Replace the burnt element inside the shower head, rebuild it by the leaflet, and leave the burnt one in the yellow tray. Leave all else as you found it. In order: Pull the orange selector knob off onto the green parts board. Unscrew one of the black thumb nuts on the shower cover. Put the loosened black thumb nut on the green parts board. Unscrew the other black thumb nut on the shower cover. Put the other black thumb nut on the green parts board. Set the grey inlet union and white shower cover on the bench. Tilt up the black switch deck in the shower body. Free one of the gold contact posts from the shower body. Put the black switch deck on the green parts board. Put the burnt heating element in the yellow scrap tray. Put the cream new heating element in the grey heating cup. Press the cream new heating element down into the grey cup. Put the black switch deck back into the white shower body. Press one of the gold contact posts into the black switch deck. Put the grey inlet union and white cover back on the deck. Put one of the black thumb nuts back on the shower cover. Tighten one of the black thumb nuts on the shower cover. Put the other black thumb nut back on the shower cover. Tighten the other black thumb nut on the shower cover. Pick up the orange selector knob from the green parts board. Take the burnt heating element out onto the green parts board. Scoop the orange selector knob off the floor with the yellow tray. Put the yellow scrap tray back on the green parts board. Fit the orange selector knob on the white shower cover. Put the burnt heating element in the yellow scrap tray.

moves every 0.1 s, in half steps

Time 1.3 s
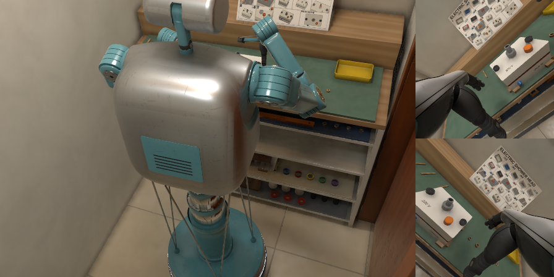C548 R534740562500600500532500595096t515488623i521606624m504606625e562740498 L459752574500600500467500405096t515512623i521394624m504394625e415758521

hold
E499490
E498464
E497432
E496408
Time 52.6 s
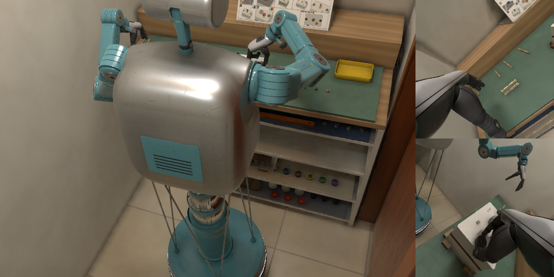C548 R526764585501600500403501524020t515522624i515571626m506543574e566720513 L401750616500600500467500405096t515512623i521394624m504394625e380742536

R500500500501556502500
R500500500500558500500
R500500500500562500500
R500500500501564502500
R500500500501558502500
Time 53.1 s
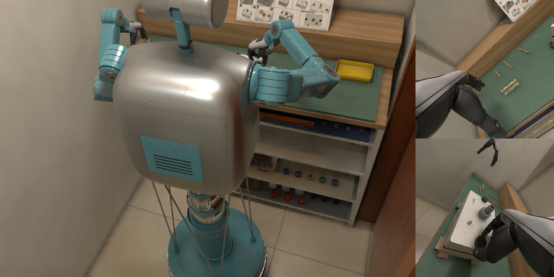C548 R526764585501600500429500571020t515522624i515571626m506543574e572725504 L401750616500600500467500405096t515512623i521394624m504394625e380742536

R500500500500536500500
R498500501500514500500
hold
hold
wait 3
Rt500504500i500495500
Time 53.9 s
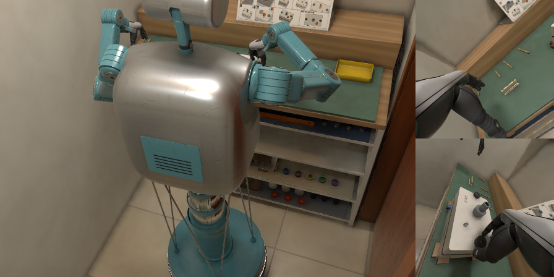C548 R526764585500600500441500581020t515522624i515571626m506543574e573727502 L401750616500600500467500405096t515512623i521394624m504394625e380742536

Rt500505500i500493500
Rt500505500
Rt500505500i500493500
Rt500501500i500496499
Rt501505499i501493498m500500499
Rt501509497i502489496m500500497
Rt501511497i502488496
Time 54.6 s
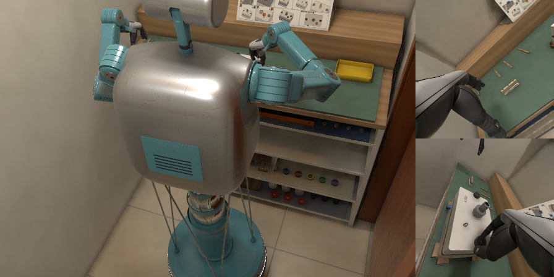C548 R526764585500600500441500581012t515527624i515564626m506544573e573727503 L401750616500600500467500405096t515512623i521394624m504394625e380742536

R501500497m500500497
Rm500500497
Rt501509498m500500497
R500500500m500500497
hold
Rm500500497
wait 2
Rm500500497
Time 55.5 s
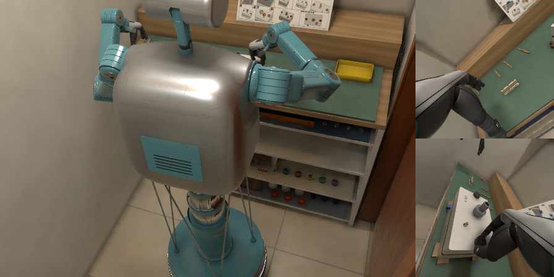C548 R526764585500600500441500581012t515527624i515564625m506544566e573727503 L401750616500600500467500405096t515512623i521394624m504394625e380742536

hold
hold
Rm500501499
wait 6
R500500500500494500500
R500500500500474500500
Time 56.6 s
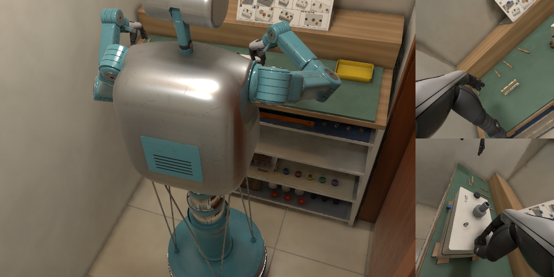C548 R526764585500600500440500580012t516527624i515564625m506545563e573727503 L401750616500600500467500405096t515512623i521394624m504394625e380742536

R499500498500454500500
R500500500500444500500
R500500500500442500500
R500500500500440500500
R500500500500440500500
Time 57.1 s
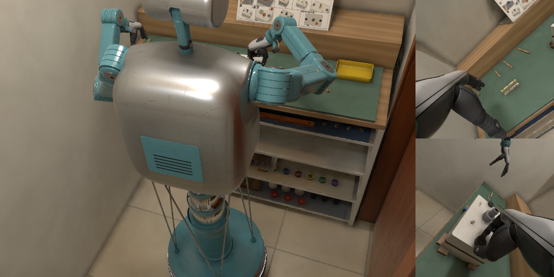C548 R526764585500600500410500544012t516527624i515564625m506545563e570722509 L401749615500600500467500405096t515512623i521394624m504394625e380742536

R500498500500444500500
R500498500500448500500
R500500500499450498500
R500500500499452498500
R500498500500462500500
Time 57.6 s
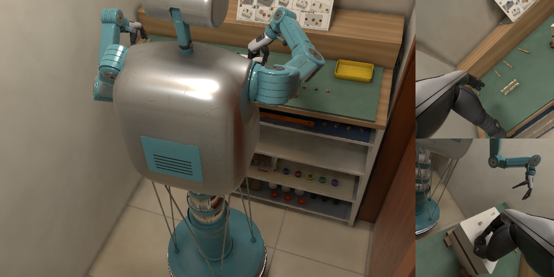C548 R526764585500600500400500499012t516527624i515564625m506545563e560716519 L401749616500600500467500405096t515512623i521394624m504394625e380742536

R500500500500480500500
hold
Rt499510497
hold
hold
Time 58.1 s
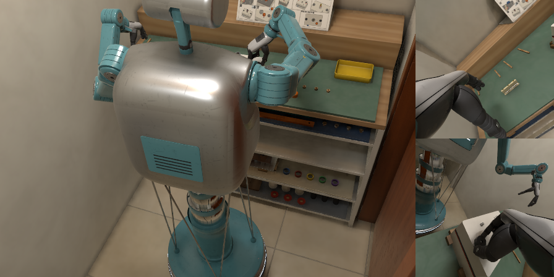C548 R526764585500600500400500490012t516527624i515564625m506545563e558714521 L401750616500600500467500405096t515512623i521394624m504394625e380742536

hold
R500498500
hold
hold
R500496500
hold
R500500500
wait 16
R500500500t500506499i501493499
Rt500501500i500498500
Rt500499500i500501500
Rt500499500i500501500
Rt500498500i500502500
Rt500498500i500502500
Rt500497500i500503500
Rt500499500i500503500m500499503
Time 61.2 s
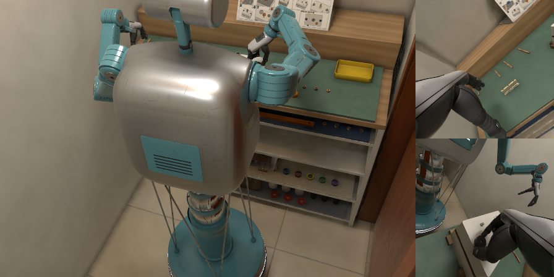C548 R526764585500600500400500490018t516523624i515568626m506545563e558715521 L401750615500600500467500405096t515512623i521394624m504394625e380742536

Ri500503500m500500506
Rm500500506
Rm500500506
Rm500500502
Rm500500502
Rt499500500m500500502
hold
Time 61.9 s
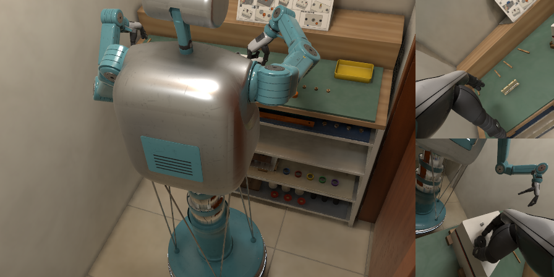C548 R526764585500600500400500490019t515523624i515571626m507544572e558715521 L401750616500600500467500405096t515512623i521394624m504394625e380742536

Rm500500502
Rm500500502
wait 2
R500500500500506500500
R500500500500522500500
R502500499500538500500
R502500499500546500500
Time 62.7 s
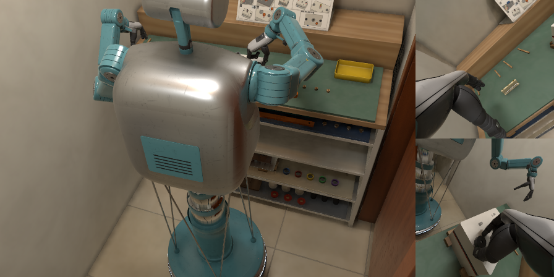C548 R526764585500600500400500504019t515523624i515571626m507544574e562717518 L401750616500600500467500405096t515512623i521394624m504394625e380742536

R500500500501548502500
R500500500501550502500
R500502500500554500500
R500500500500558500500
R499500498500560500500
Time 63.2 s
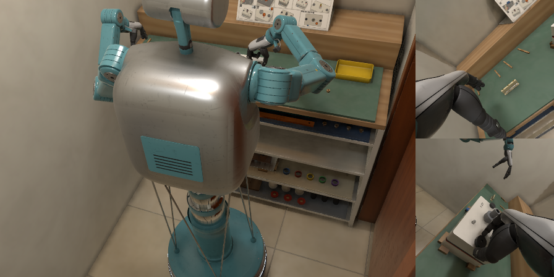C548 R526765585500600500413500549019t515523624i515571626m507544574e570723508 L401749615500600500467500405096t515512623i521394624m504394625e380742536

R499500498501564502500
R500500500501564502500
R500500500500562500500
R500500500500560500500
R500500500500560500500
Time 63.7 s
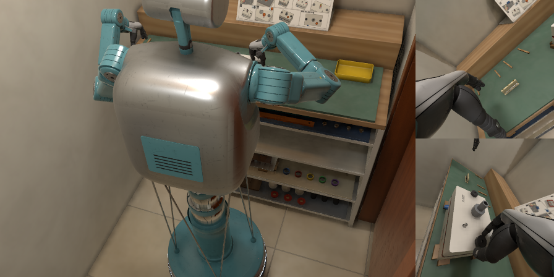C548 R526764585500600500452500588019t515523624i515571626m507544574e572728501 L401750616500600500467500405096t515512623i521394624m504394625e380742536

R500500500501562502500
R500500500500562500500
R500502500500564500500
R498500501500564500500
R498500501500566500500
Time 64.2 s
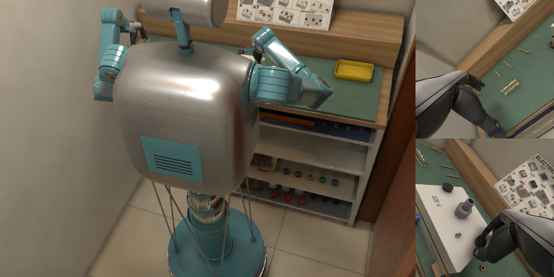C548 R526765585500600500506500600019t515523624i515571626m507544574e566734502 L401750616500600500467500405096t515512623i521394624m504394625e380742536

R498500501500566500500
R500500500500554500500
R500500500499528498500
hold
hold
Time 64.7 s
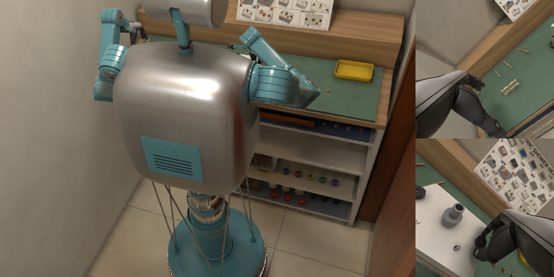C548 R526764585500600500542500591019t515523624i515571626m507544574e558736505 L401749616500600500467500405096t515512623i521394624m504394625e380742536

hold
R500500500500500500500
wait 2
Rt500504500i500494500
hold
Rt500504500i500494500
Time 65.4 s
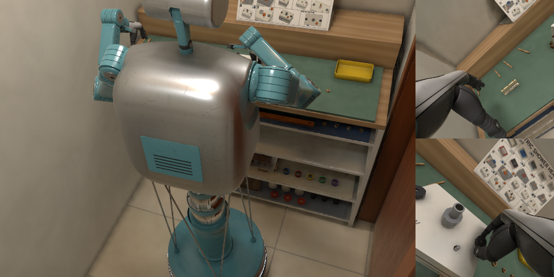C548 R526764585500600500541500591014t515526624i515567626m507544574e558736505 L401750616500600500467500405096t515512623i521394624m504394625e380742536

Rt500504500i500498499
Rt500501500
Rt501503499i501494498
Rt501506498i501490498m500500498
Rt501509497i502487497m500500497
R499500498t501509498
Rm500500497
R499500498m500500497
R500500500m500500497
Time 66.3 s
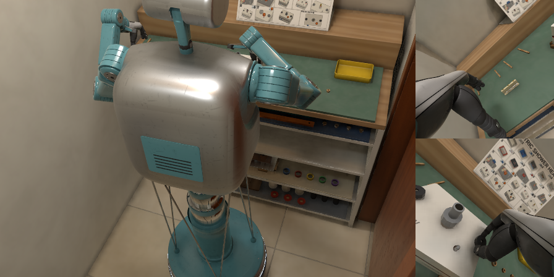C548 R526764585500600500542500591012t516528624i516565625m507544570e558736505 L401750616500600500467500405096t515512623i521394624m504394625e380742536

Rm500500497
hold
Rm500500497
hold
Rm500500497
hold
hold
Rm500501499
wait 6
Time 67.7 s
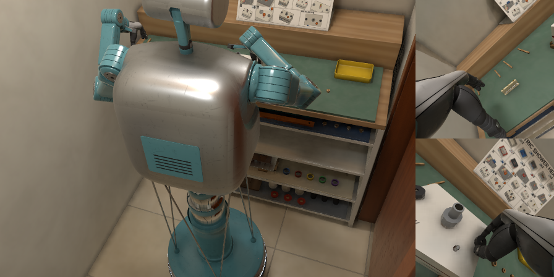C548 R526764585500600500541500591012t516528624i516565625m507545563e558736505 L401750616500600500467500405096t515512623i521394624m504394625e380742536

R499500498500488500500
R500500500500464500500
R500500500500444500500
R500500500500436500500
R500500500500436500500
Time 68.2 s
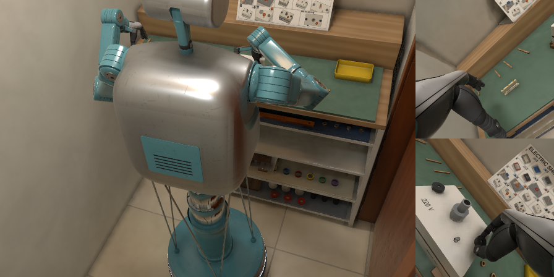C548 R526764585500600500509500600012t516527624i516565625m507545563e565734502 L401749615500600500467500405096t515512623i521394624m504394625e380742536

R500500500500436500500
R500500500501438502500
R500500500501442502500
R500500500500444500500
R500500500500444500500
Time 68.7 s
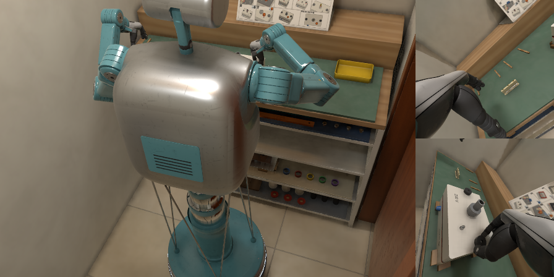C548 R526764585500600501456500590012t516527624i516565625m507545563e572729501 L401749615500600500467500405096t515512623i521394624m504394625e380742536

R500500500498442501500
R500500500498442501500
R499500498500440500500
R499500498500454500500
R500500500500478500500
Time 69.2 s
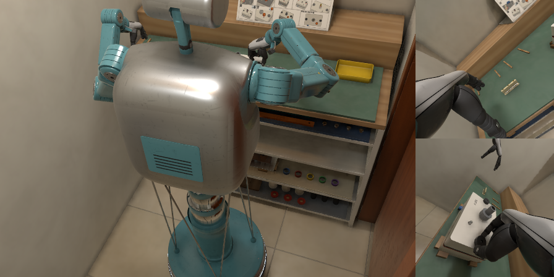C548 R526764585500600500419500559012t516527624i516565625m507545563e571724506 L401750616500600500467500405096t515512623i521394624m504394625e380742536

R500500500500494500500
hold
hold
R500500500
hold
R500498500
hold
hold
R500496500
hold
R500500500
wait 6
Rt499509498
hold
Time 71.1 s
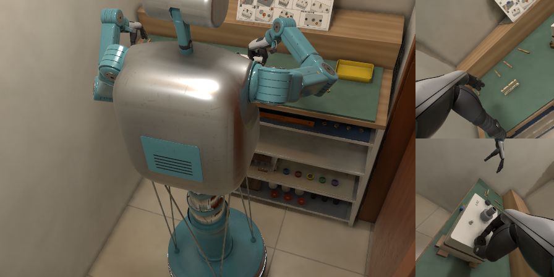C548 R526764585500600500418500557012t516527624i516564625m507545563e571724507 L401750616500600500467500405096t515512623i521394624m504394625e380742536

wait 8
Rt500507498i501492498
Rt500502500i500498500
Rt500499500i500501500
Rt500499500i500501500
Rt500498500i500502500
Rt500498500i500502500
Rt500497500i500503500
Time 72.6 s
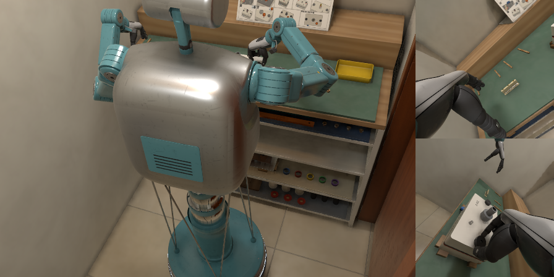C548 R526764585500600500418500557017t515524624i515567626m507545563e571724507 L401750616500600500467500405096t515512623i521394624m504394625e380742536

Rt500498500i500503500m500499502
Rt500499500m500499506
hold
Ri500501500m499500506
Rm499500506
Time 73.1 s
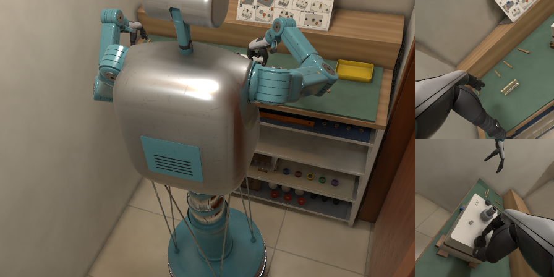C548 R526764585500600500418500557019t515523624i515570626m506544570e571724507 L401750616500600500467500405096t515512623i521394624m504394625e380742536

Rm500499504
Rm500500503
hold
Rm500500501
Rm500500501
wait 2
R499500498
R500500496
hold
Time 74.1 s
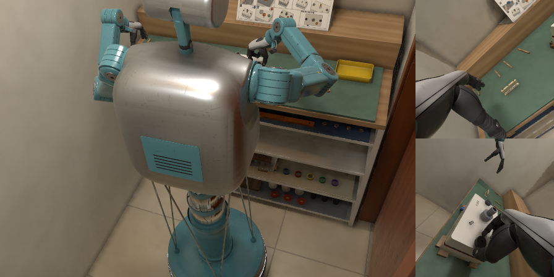C548 R526764585500600500418500557019t515523624i515571626m506543574e571724506 L401750616500600500467500405096t515512623i521394624m504394625e380742536

hold
hold
Rt500502500i500496500
Rt500505500i500494500
hold
Rt500504500i500494500
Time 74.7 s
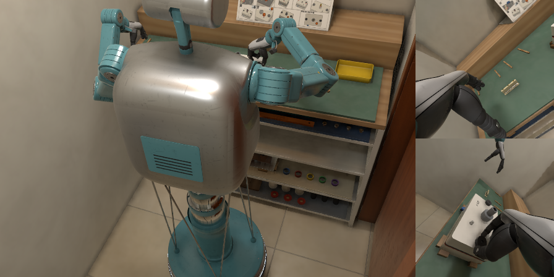C548 R526764584500600500418500557013t515527624i515567626m506543574e571724506 L401750616500600500467500405096t515512623i521394624m504394625e380742536

Rt500504500i500499499
Rt500502500i500496499
Rt500505499i501492498m500500498
Rt500509497i501488497m500500497
hold
Rt500510498i501487497m500500497
Ri502488497m500500497
Rm500500497
Rm500500497
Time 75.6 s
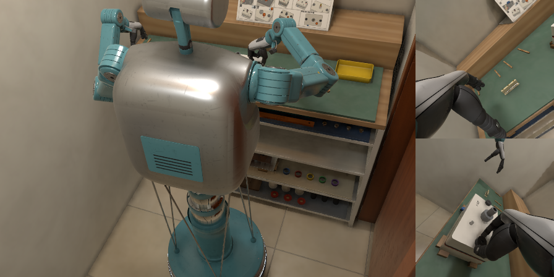C548 R526764584500600500418500557011t515528624i515565626m506544569e571724506 L401750616500600500467500405096t515512623i521394624m504394625e380742536

hold
Rm500500497
hold
Rm500500497
hold
hold
R500500500m500501498
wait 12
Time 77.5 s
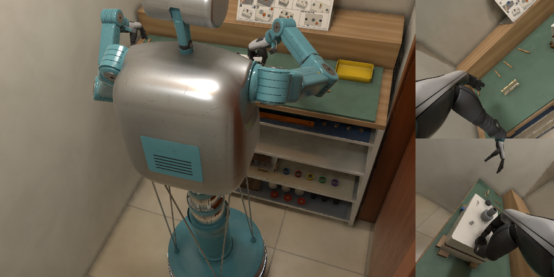C548 R526764585500600500418500557012t515528625i515565626m507545563e571724506 L401750616500600500467500405096t515512623i521394624m504394625e380742536

R500500500500492500500
R500500500500480500500
R500500500500472500500
R501500502500468500500t500508498i501492498
R500500500500468500500t500505499i501495499
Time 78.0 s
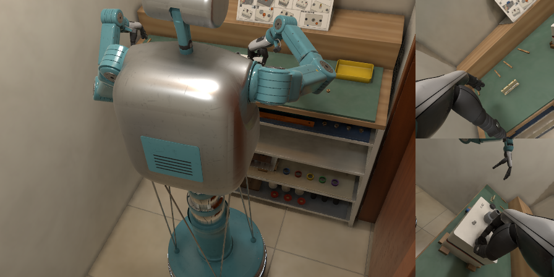C548 R526764584500600500409500541011t516528625i516563625m507545563e569723509 L401749615500600500467500405096t515512623i521394624m504394625e380742536

R500500500500468500500i500496499m500500502
R500500500500468500500t499506498i500494498
R500500500500466500500t499504499i500495499m500500503
R498500501500468500500
R498500501500468500500
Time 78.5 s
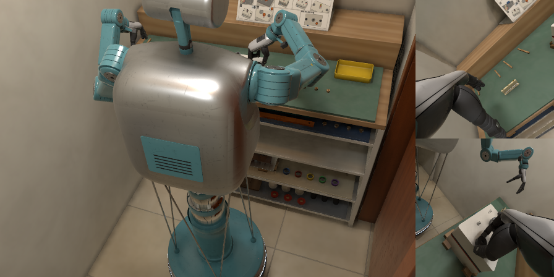C548 R526764584499600500401499514011t516528624i515564626m507545565e564719515 L401749615500600500467500405096t515512623i521394624m504394625e380742536

R500500500500468500500t498506499
R500500500500468500500t498507498i501494498
R500500500499474498500t498508498i501493498m500500499
R498500501t499509498i502492498m500500498
Rt499510497i502491497
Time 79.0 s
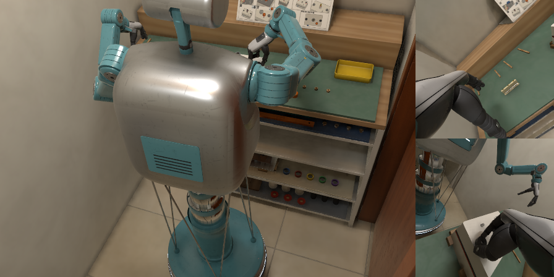C548 R526764584500600500400500490011t516528624i515563625m507545565e559715521 L401750616500600500467500405096t515512623i521394624m504394625e380742536

Rt499511497
Rt499509498i501493498m500500499
R500500500t499506499i500496499
Rt500502500i500499500
Rt500499500i500501500m500500501
Rt500499500
Rt500498500i500502500
Rt500498500i500502500
Rt500498500i500502500
Ri500502500
Rt499500500i500502500m500499505
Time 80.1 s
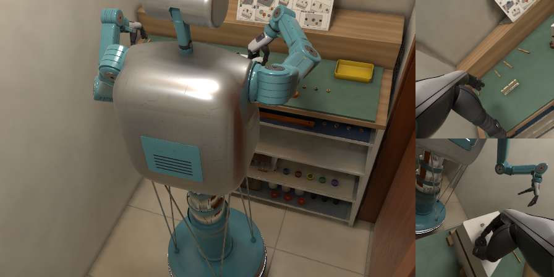C548 R526764584500600500400500491016t516524625i516567625m507545564e559715521 L401750616500600500467500405096t515512623i521394624m504394625e380742536

Rm500499507
Ri499502500m500499507
Rm500500505
hold
Rm499500502
Rm499500502
hold
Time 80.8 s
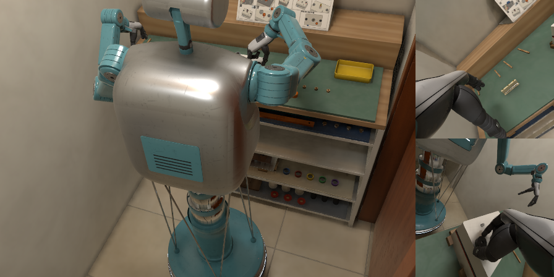C548 R526764584500600500400500491017t515524625i515569625m506543574e559715521 L401749616500600500467500405096t515512623i521394624m504394625e380742536

hold
R500500500500510500500
R500500500500528500500
R500500500500544500500
R503500501500548500500
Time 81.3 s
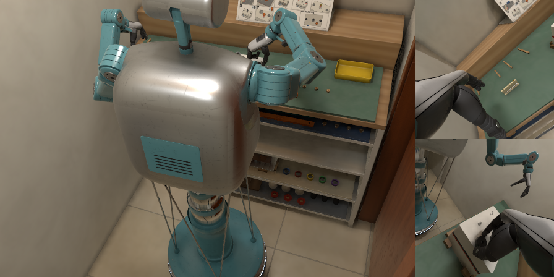C548 R526764584500600500401500513017t515524625i515569625m506543574e563718517 L401749615500600500467500405096t515512623i521394624m504394625e380742536

R501500502500550500500
R500500500501554502500
R500500500501558502500
R502500499498560501500
R502500499498562501500
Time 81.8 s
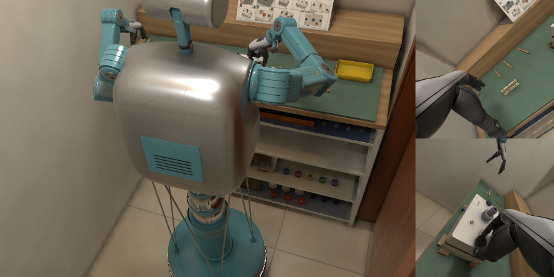C548 R526764585500600499419501559017t515524625i515569625m506543574e570724507 L401749615500600500467500405096t515512623i521394624m504394625e380742536

R500502500500564500500
R500502500501564502500
R500500500501562502500
R500500500500562500500
R497500499500562500500
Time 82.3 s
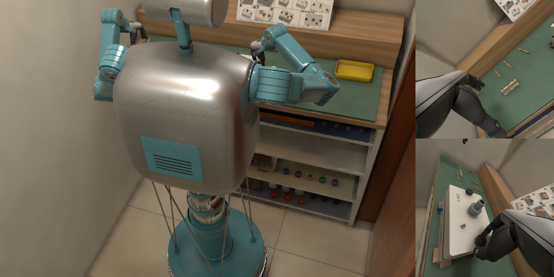C548 R527764585499600500463500593017t515524625i515570625m506543574e572729501 L401749615500600500467500405096t515512623i521394624m504394625e380742536

R498500501500562500500
R500500500498564501500
R500500500500564500500
R498500501500564500500
R499500503500566500500
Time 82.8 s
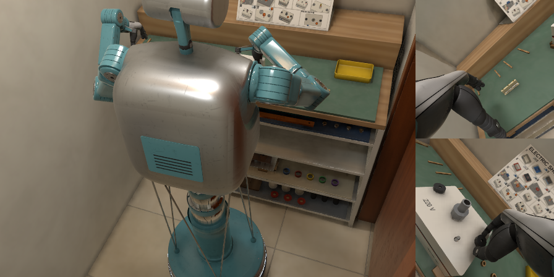C548 R526764585498600500519500598017t515524625i515570625m506543574e564735502 L401749615500600500467500405096t515512623i521394624m504394625e380742536

R500500500500562500500
R500500500500540500500
R500500500
R500500500
hold
hold
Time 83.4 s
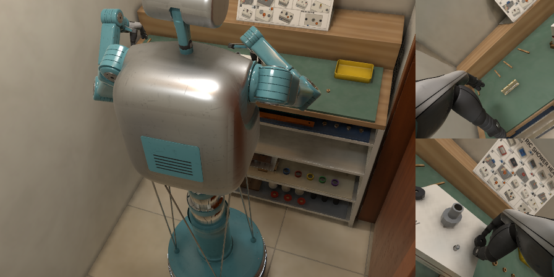C548 R526764585498600501542500591017t515524625i515570625m506543574e558737504 L401749616500600500467500405096t515512623i521394624m504394625e380742536

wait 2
Rt500506500i500495500
hold
Rt500506500i500495500
Rt500502499i500498499
Rt500506498i501494498m500500499
Rt500510497i501490497m500500497
Rt501511497i502489497
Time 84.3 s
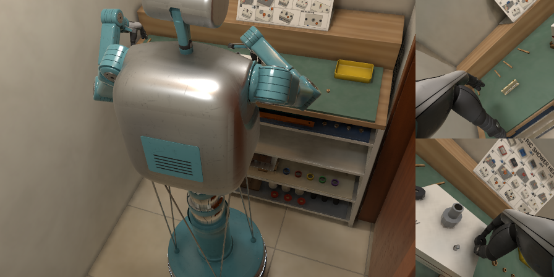C548 R526764585498600500542500591012t515528624i515567625m506543573e558737505 L401750616500600500467500405096t515512623i521394624m504394625e380742536

Rm500500497
Rm500500497
Rm500500497
Rm500500497
hold
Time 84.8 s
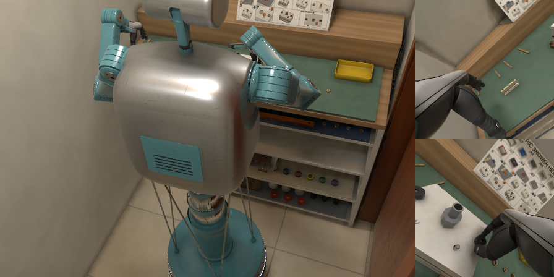C548 R527764585498600500542500591011t516529624i516566625m506543568e558737504 L401749616500600500467500405096t515512623i521394624m504394625e380742536

Rm500500497
hold
Rm500500497
hold
Rm500501498
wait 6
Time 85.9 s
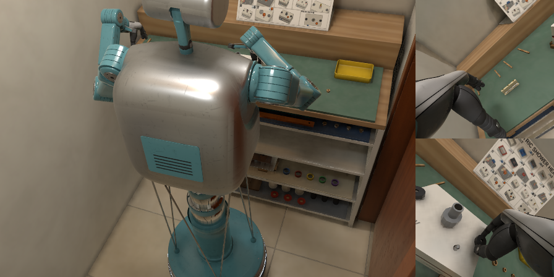C548 R527764585498600500542500591011t516529624i516566625m506544564e558737504 L401749616500600500467500405096t515512623i521394624m504394625e380742536

R500500500500484500500
R500500500500454500500
R500500500500430500500
R500500500500426500500
R500500500500432500500
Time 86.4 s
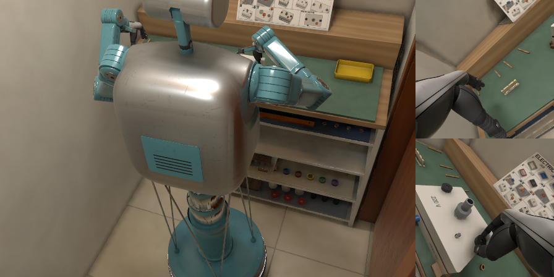C548 R527764585499600500496500600011t516529624i516567625m506544564e566734501 L401749616500600500467500405096t515512623i521394624m504394625e380742536

R500500500500438500500
R500498500500440500500
R500500500500442500500
R500500500501442502500
R500500500501442502500
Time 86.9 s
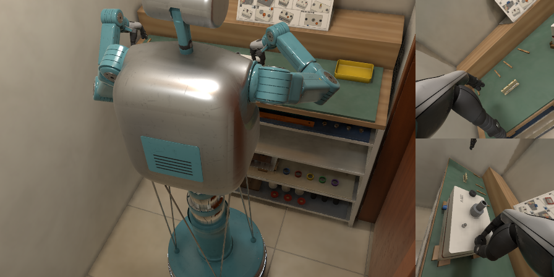C548 R527764585499600500446500584011t516529624i516566625m506544564e572729501 L401750615500600500467500405096t515512623i521394624m504394625e380742536

R500500500500444500500
R499500498500442500500
R499500498500438500500
R500500500500436500500
R500500500500438500500
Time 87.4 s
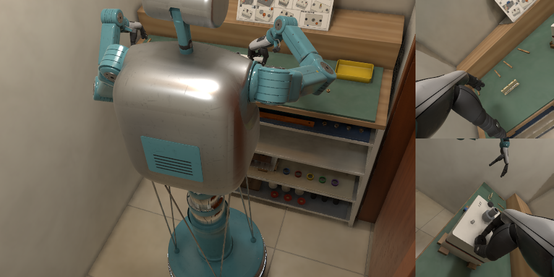C548 R527764585499600499410500544011t516529624i516567625m506544564e570724508 L401750616500600500467500405096t515512623i521394624m504394625e380742536

R500498500502442499500
R500498500502448499500
R500500500499452498500
R500500500499452498500
R499500498500454500500
